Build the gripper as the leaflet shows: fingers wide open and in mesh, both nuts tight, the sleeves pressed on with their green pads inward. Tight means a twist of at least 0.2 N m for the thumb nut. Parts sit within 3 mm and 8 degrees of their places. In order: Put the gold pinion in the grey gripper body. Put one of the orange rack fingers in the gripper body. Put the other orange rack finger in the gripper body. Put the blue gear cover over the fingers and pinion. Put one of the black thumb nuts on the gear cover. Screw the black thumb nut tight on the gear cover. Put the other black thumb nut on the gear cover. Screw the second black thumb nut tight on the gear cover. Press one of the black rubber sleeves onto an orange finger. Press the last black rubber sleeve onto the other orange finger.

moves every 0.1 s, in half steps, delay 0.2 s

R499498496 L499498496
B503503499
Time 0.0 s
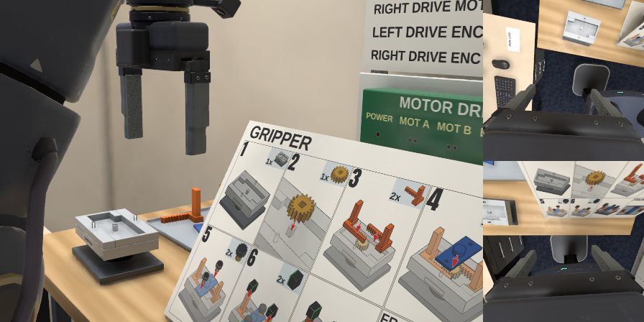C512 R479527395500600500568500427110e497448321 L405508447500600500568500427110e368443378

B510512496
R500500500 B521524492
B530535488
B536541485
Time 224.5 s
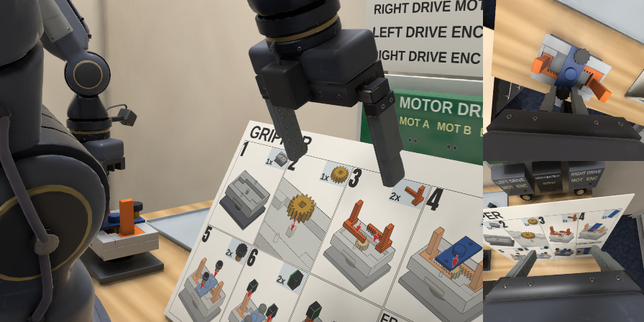C512 R526527373533591526562500421110e463445299 L440570459500600500581500441027e403444446

hold
L497500499500500500504
L499498498499500498504
L499498498499500498504
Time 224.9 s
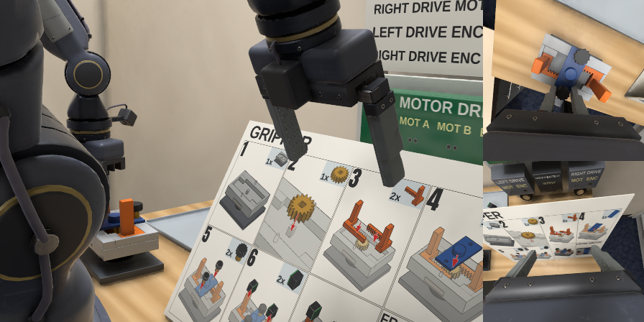C512 R526527373533591526562500421110e463445299 L440570459499600500581501441026e403444446

hold
hold
hold
hold
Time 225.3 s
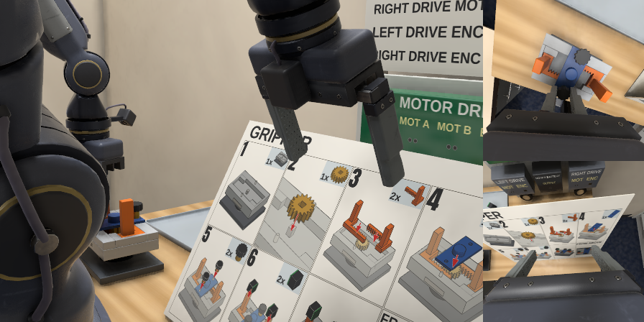C512 R526527373533591526562500421110e463445299 L440570459500600500581500441025e402444446

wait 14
L499498498500506500500
L499498498500518500500
L500498500500528500500
L500498500500532500500
L500498500502534499500
L500498500502534499500
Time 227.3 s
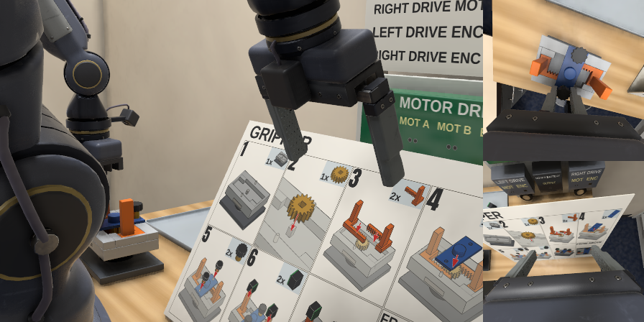C512 R526527373533591526562500421110e463445299 L440570459500600500576500435025e402444447

L500498500500534500500
L498498501500532500500
L498498501500532500500
L498498501500532500500
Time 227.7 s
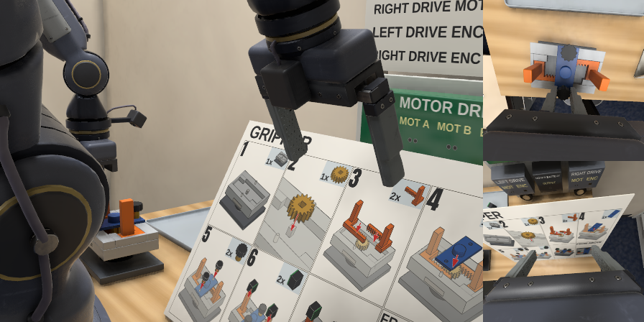C512 R525527373533591526562500421110e463445299 L440570459500600500556500417025e401444447

L497498499500532500500
L497498499500532500500
L497498499500532500500
L497498499500532500500
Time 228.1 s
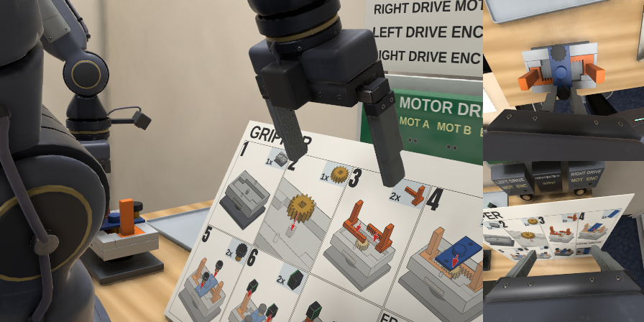C512 R526527373533591526562500421110e463445299 L440570459500600500536500407025e401445448

L497498499500534500500
L497498499500534500500
L497498499500532500500
L499498498500532500500
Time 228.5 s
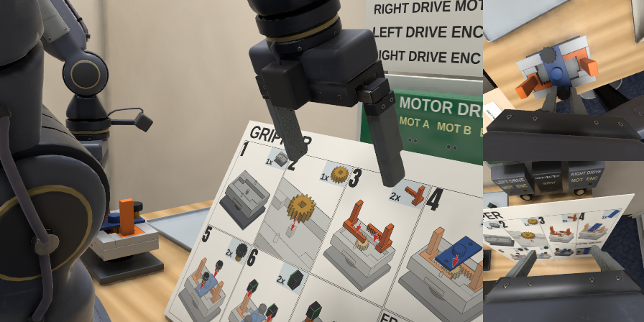C512 R526527373533591526562500421110e463445299 L440570459500600500513500401025e400445449

L499498498500526500500
L499498498500514500500
hold
hold
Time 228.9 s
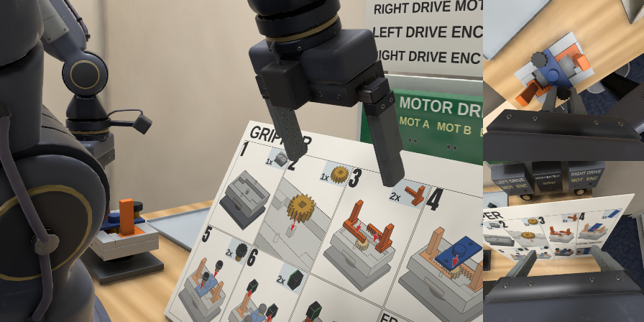C512 R526527373533591526562500421110e463445299 L440570459500600500491500400025e399445449

L497498499500516500500
L497498499500546500500
L497498499500570500500
L497498499500580500500
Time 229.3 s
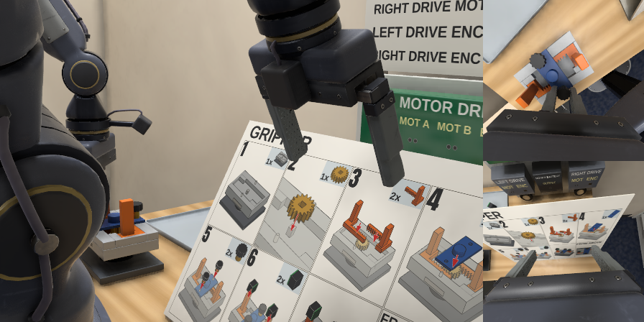C512 R526527373533591526562500421110e463445299 L440570459500600500486500401025e399445449

L497498499500582500500
L497498499500582500500
L499498498500582500500
L499498498500580500500
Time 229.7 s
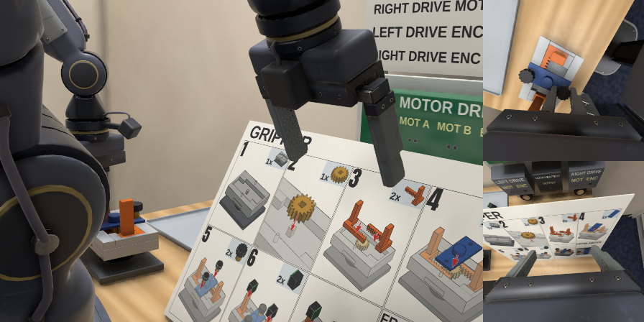C512 R526527373533591526562500421110e463445299 L440570459500600500438500422025e398446451

L499498498500582500500
L499498498500582500500
L497498499500582500500
L497498499500582500500
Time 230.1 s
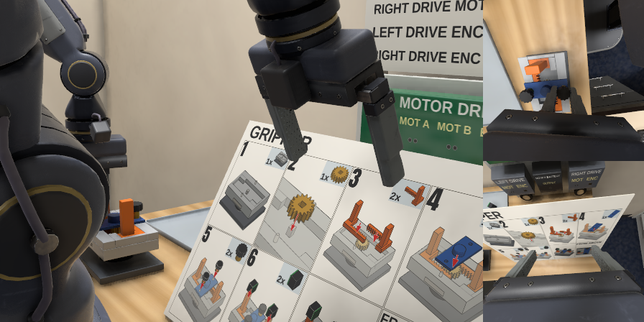C512 R525527373533591526562500421110e463445299 L440570459500600500405500468025e397446452

L497498499500582500500
L497498499500584500500
L499498498500582500500
L499498498500580500500
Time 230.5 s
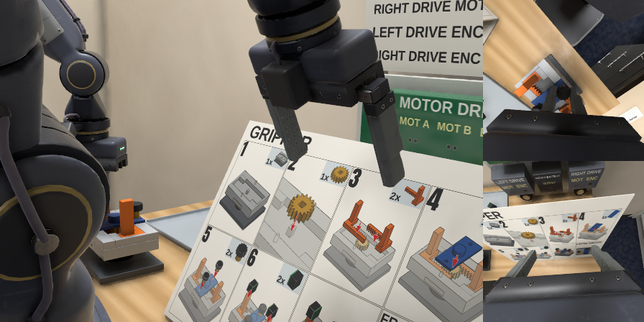C512 R526527373533591526562500421110e463445299 L440570459500600500403500526025e395447453

L499498498500582500500
L499498498500584500500
L499498498500568500500
L499498498500538500500
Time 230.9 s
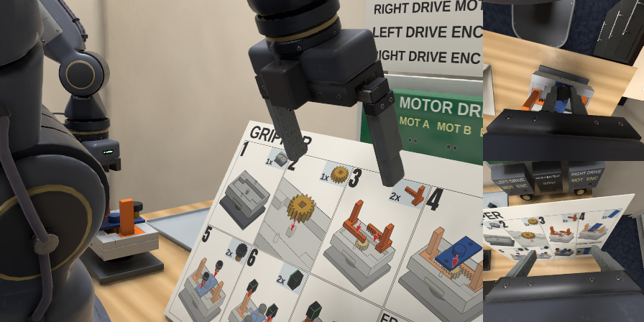C512 R525527373533591526562500421110e463445299 L440570459500600500434500575025e394448455

hold
hold
L499498498500500500514
hold
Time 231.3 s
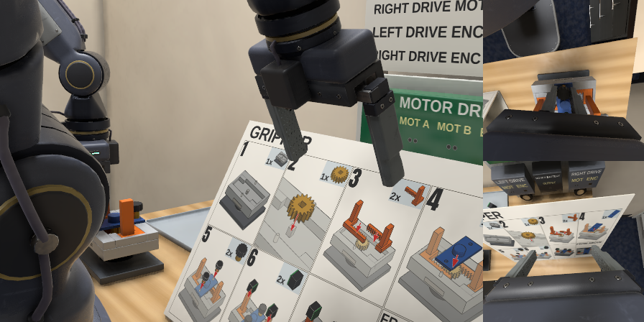C512 R525527373533591526562500421110e463445299 L440570459500600500460500591025e393448455

hold
hold
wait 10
L500500500500488500500
L500500500500464500500
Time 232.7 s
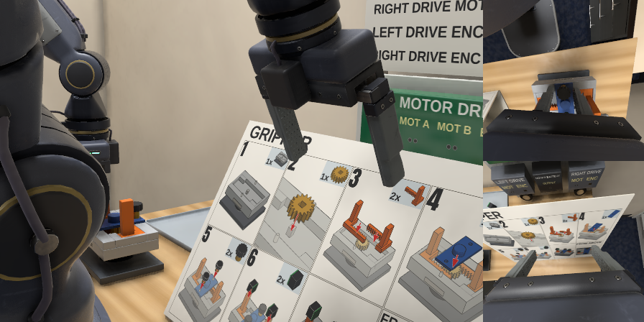C512 R526527373533591526562500421110e463445299 L440570459500600500460500591039e393448455

L500500500500444500500
L497498499500436500500
L497498499502434499500
L497498499502434499500
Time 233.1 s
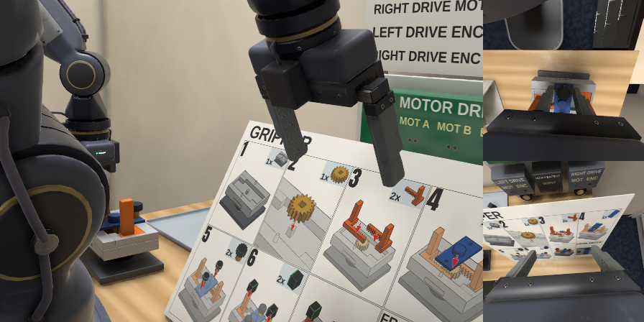C512 R526527373533591526562500421110e463445299 L440570459500600500441500580039e394448455

L499500498500436500500
L500500500500436500500
L500500500500434500500
L500498500500434500500
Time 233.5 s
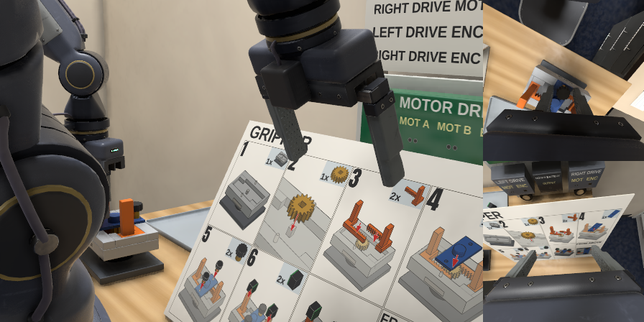C512 R526527373533591526562500421110e463445299 L440570459500600500411500546039e395447454

L499498498500434500500
L499498498500436500500
L499500498500436500500
L500500500502436499500
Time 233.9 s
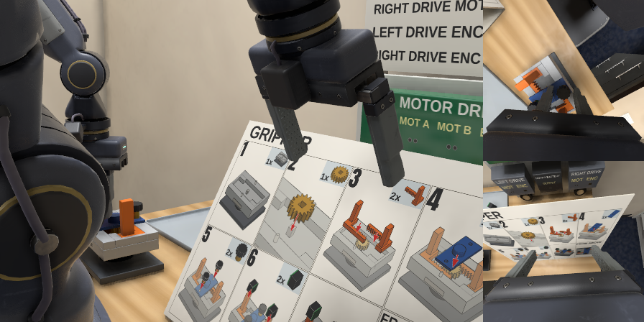C512 R526527373533591526562500421110e463445299 L440570459500600500400500506039e396447453

L498500501500436500500
L497498499500434500500
L497498499500434500500
L499500498500436500500
